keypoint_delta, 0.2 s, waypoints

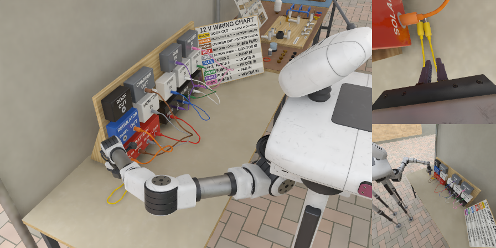R -282 998 944, 7 97 21, 93 1 -37, 13. Base. Camera 1051, -3 61 79, 100 4 0

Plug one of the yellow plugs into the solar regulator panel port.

R500505503499500500499500500 B500500500
